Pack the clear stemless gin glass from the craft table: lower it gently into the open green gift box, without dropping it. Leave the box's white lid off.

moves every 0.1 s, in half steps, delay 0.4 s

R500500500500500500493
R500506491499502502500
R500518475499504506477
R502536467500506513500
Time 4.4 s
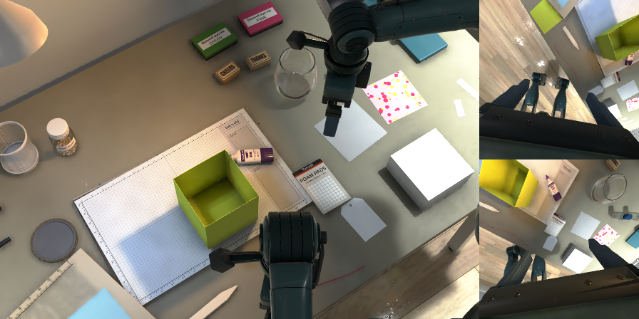C563 R539748404499600501521499598110e614694412 L513737316501600499521500598110e518702244

R506554464500510521474
R507560479499512522500
R508558502498510521500
R508554518498508521486e548586524
R506552531499508520500e548550508
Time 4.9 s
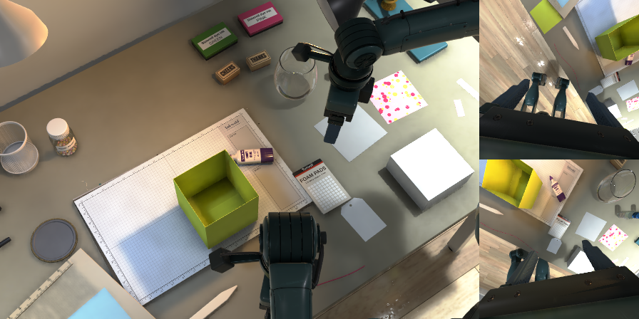C563 R540756398490600501526502597078e618698414 L513737316501600499521500598110e518702244

R504548543499508518500e545508492
R504546556499510518488
R501546573497510519500
R496546587499510520491
R492542591499510518500
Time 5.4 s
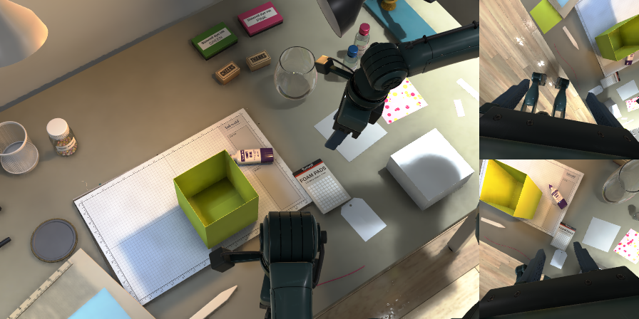C563 R541770404471596501533509594055e630712418 L513737316501600499521500598110e518702244

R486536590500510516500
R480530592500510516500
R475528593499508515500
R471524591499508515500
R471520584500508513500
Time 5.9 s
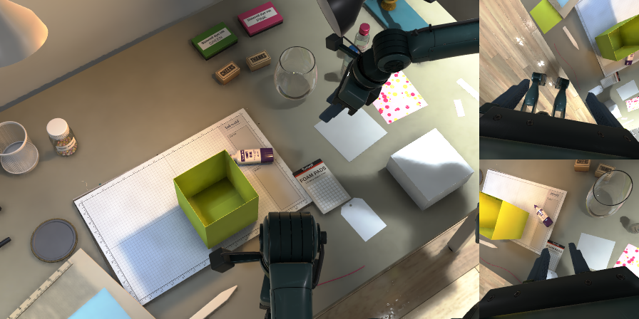C563 R539781426456590502539517591038e635712416 L513737316501600499521500598110e518702244

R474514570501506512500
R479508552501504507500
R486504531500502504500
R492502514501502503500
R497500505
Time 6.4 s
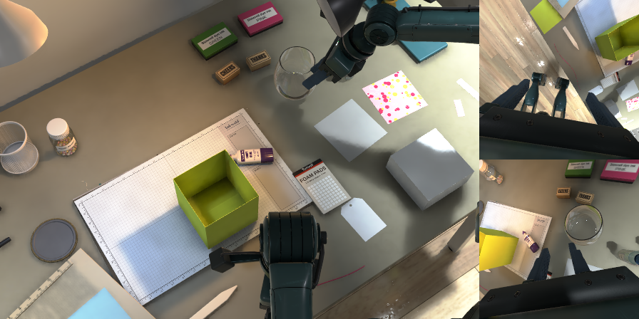C563 R532787449445583504542523588038e630724420 L513737316501600499521500598110e518702244

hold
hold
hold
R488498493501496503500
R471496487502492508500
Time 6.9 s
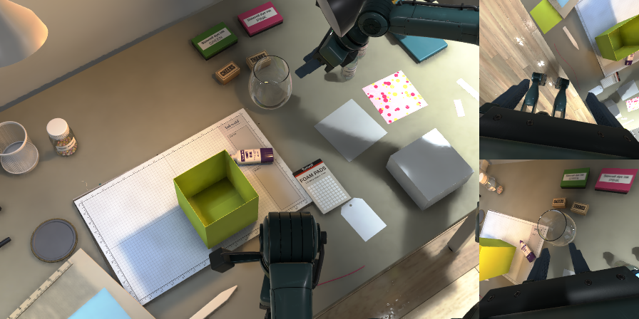C563 R530787453443582505543524587038e628727421 L513737316501600499521500598110e518702244

R458496482503488511500
R454496480505486512500
R460496481505486512500
R469496486502490508500
R481496490502494505500
R491500495
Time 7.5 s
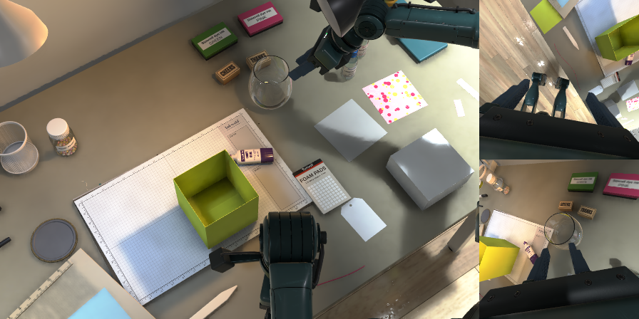C563 R523787450438578503535525590038e626731422 L513737316501600499521500598110e518702244

R496500498
hold
hold
hold
R495510502499498497500
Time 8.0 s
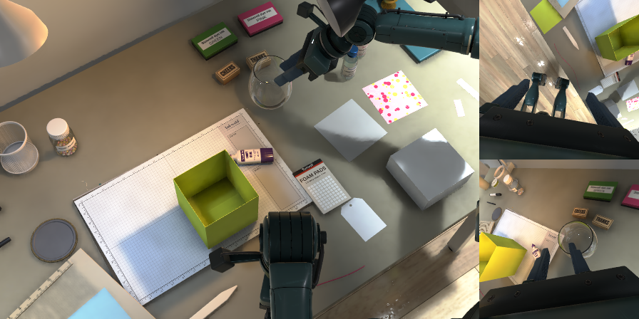C563 R518786448434575501528524593038e624734422 L513737316501600499521500598110e518702244

R489520503
R480530503498498495500
R474534502498500495493
R470536500498500495500
R473536499500500496489
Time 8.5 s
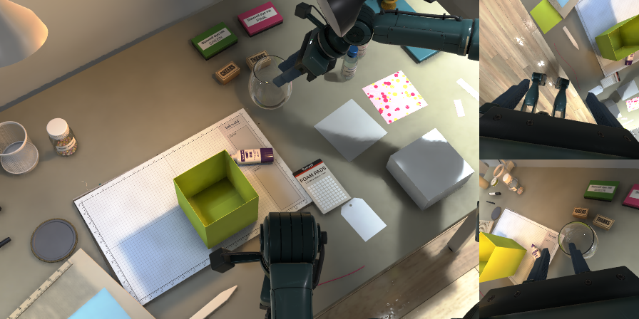C563 R516789448435576499527524593038e622737422 L513737316501600499521500598110e518702244

R478530499
R482522499501500498500
R488512501
R496508500
R497504501
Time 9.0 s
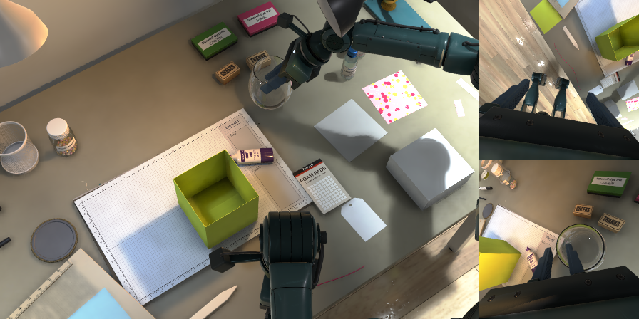C563 R509798448438578499528524593027e613747422 L513737316501600499521500598110e518702244

hold
R500500500
R500498500498500499473
hold
R500500500
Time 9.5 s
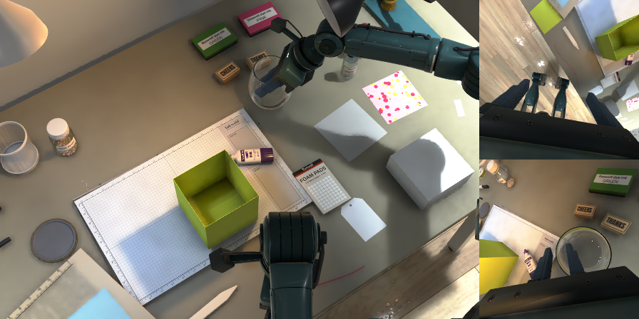C563 R508799448438579499528524593027e611749421 L513737316501600499521500598110e518702244

hold
hold
hold
hold
hold
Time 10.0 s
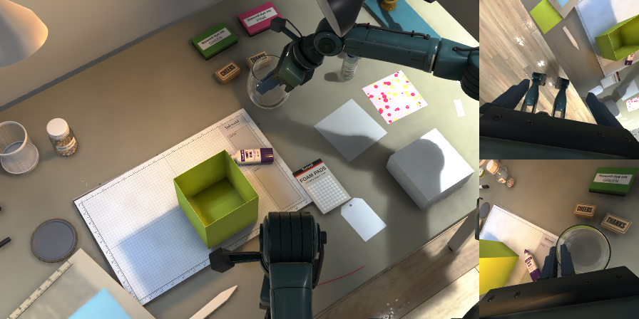C563 R508799448439579498528524593007e611749421 L513737316501600499521500598110e518702244

R504492497
R512482495
R527470487
R545464476502498501500
R558458456
R562454436500498500500
R553454415
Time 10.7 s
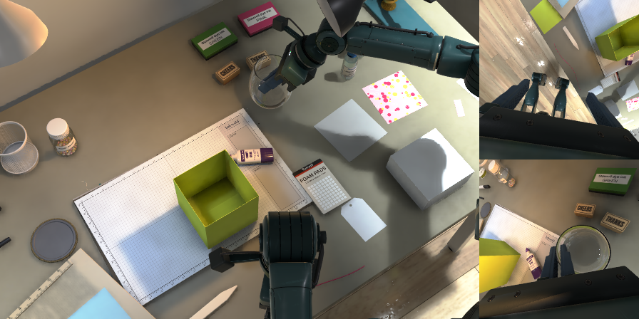C563 R512795446438579498528524593007e615746422 L513737316501600499521501598110e518702244

R536454404498496499500
R513454400
R495450400
R477448399500496500500
R465446404
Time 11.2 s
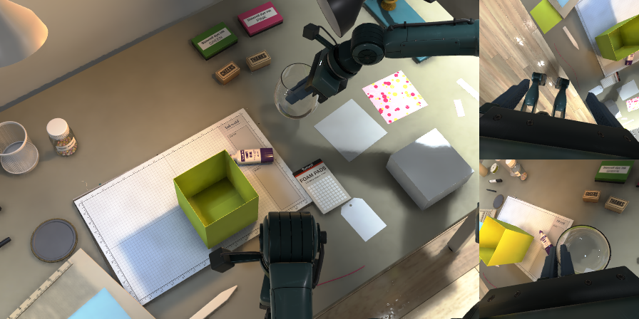C563 R524785429438579497527524593007e630724420 L513737316501600499521501598110e518702244

R452446413499496502500
R441446420501496503500
R430450428502496501500e374630498
R421456432500496500500
R411466434500496500500
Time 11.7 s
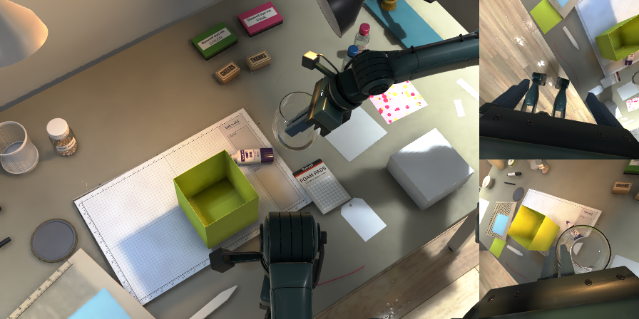C563 R518771403439579495524524594007e625732422 L513737316501600499521501598110e518702244

R409480437502496501500
R412490444
R417498451501498503500
R432504461499498502500
R450506471
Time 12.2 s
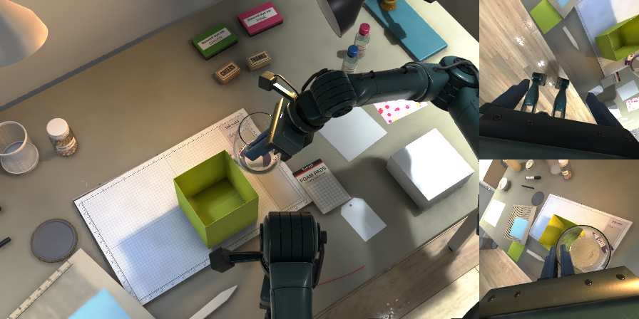C563 R497761385439579494521524595007e589755416 L513737316501600499521501598110e518702244

R471504482
R486502492
R495500497
hold
hold
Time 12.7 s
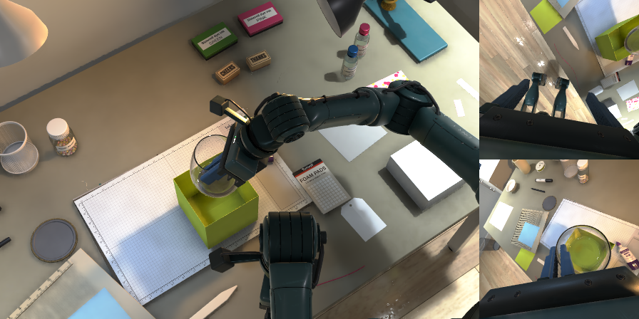C563 R481762375439579493520525595007e572757407 L513737316501600499521501598110e518702244

hold
R502516501503500499500
R502534501504498497500
R502554501
R502568501
R501578498
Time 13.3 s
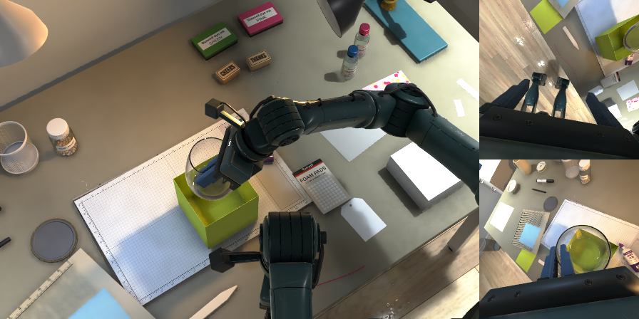C563 R480763375439579493520524595007e572758407 L513737316501600499521500598110e518702244

R501580498
R501576498
R502568501
R500552500
R500538500
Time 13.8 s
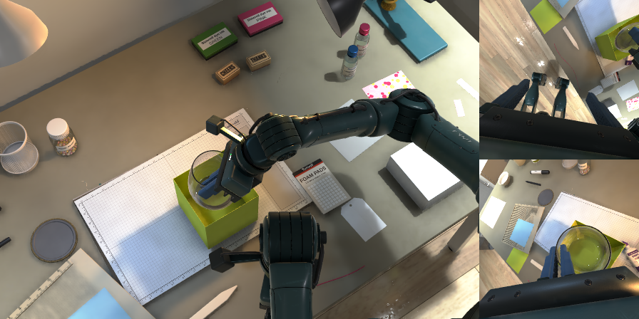C563 R480779375439579493519523595007e577765407 L513737316501600499521500598110e518702244

R500526500
R503518499e505500503
R503514499
R500508500
R500508500
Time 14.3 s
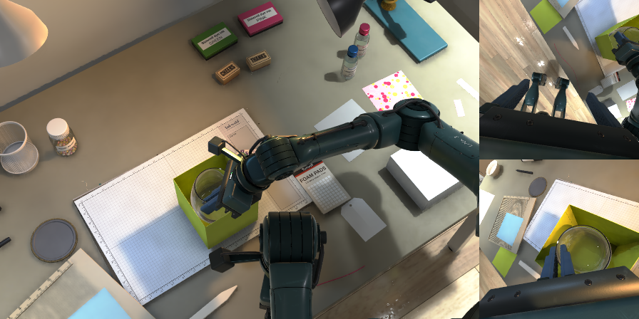C563 R480794375439579493520523595007e580770406 L513737316501600499521500598110e518702244

R500506500
hold
hold
R500506500498500499514
R500506500498500499508
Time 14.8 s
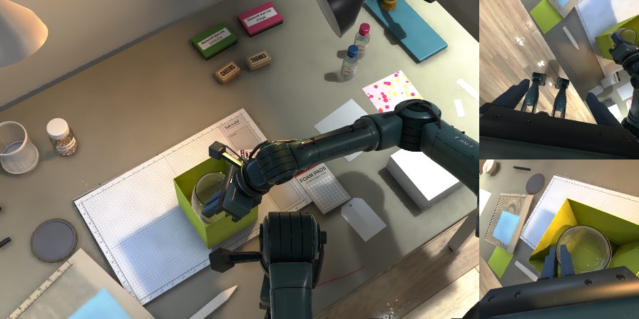C563 R480797375439579494520523595007e581770406 L513737316501600499521500598110e518702244

hold
hold
R504494502
R508486502
R519472503
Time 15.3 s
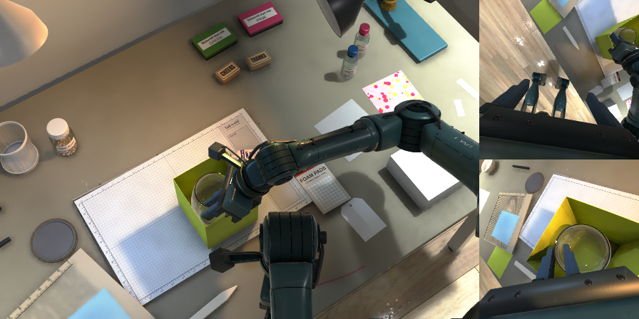C563 R480798375440580493520523595015e581770406 L513737316501600499521500598110e518702244

R533456506
R542438507
R549424506
R544422503
R533428502
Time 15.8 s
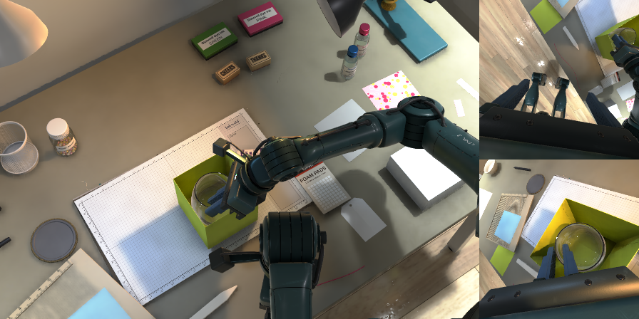C563 R484792375440579493520523595015e583768409 L513737316501600499521500598110e518702244

R520444501
R509464500
R504480502
R500492500
hold
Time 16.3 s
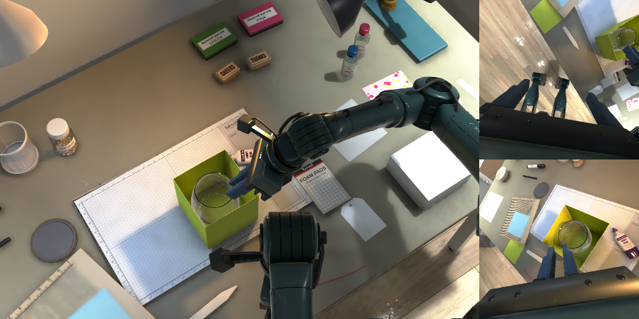C563 R494773376440579493520523595015e587761413 L513737316501600499521500598110e518702244

hold
R500500500
hold
hold
hold
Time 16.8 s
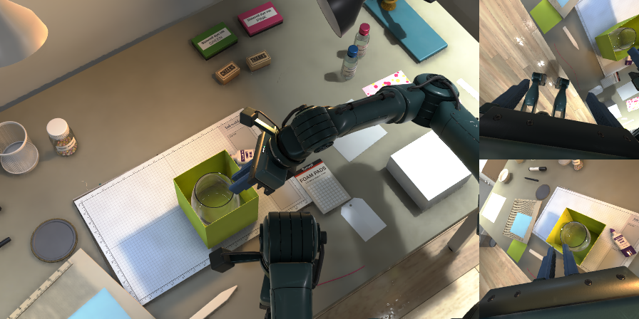C563 R494771376440579493520523595015e586760414 L513737316501600499521500598110e518702244

hold
hold
hold
hold
hold
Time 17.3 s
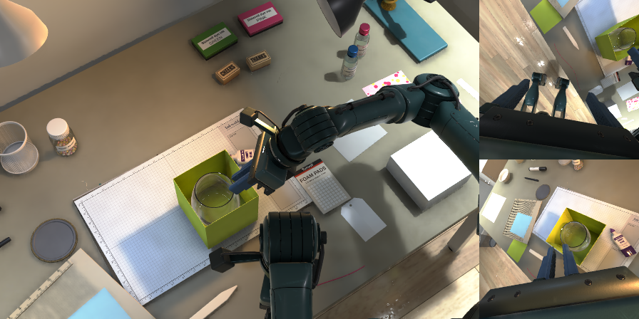C563 R494771376440579493520523595015e586760414 L513737316501600499521500598110e518702244

done
